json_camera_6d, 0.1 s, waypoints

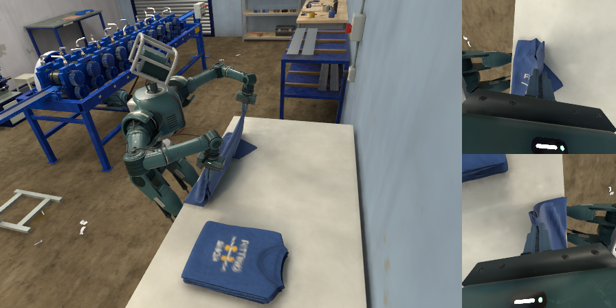R -97 104 1309, -13 77 62, -95 -28 14, 4. L 78 -254 1789, -13 77 63, 95 27 -13, 4. Base. Camera 1817, -7 -81 -58
{"right": {"position": [-0.097, 0.104, 1.309], "rotation": [-0.279, 0.573, -0.770, -0.951, -0.276, 0.139], "gripper": 0.004}, "left": {"position": [0.078, -0.254, 1.789], "rotation": [0.272, -0.581, 0.767, 0.954, 0.270, -0.135], "gripper": 0.004}, "base": [0.000, 0.000, 0.000]}

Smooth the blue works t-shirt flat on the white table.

{"right": {"position": [-0.089, 0.112, 1.313], "rotation": [-0.279, 0.573, -0.771, -0.938, -0.333, 0.092], "gripper": 0.001}, "left": {"position": [0.093, -0.243, 1.790], "rotation": [0.273, -0.579, 0.768, 0.948, 0.297, -0.113], "gripper": 0.000}, "base": [0.000, 0.000, 0.000]}
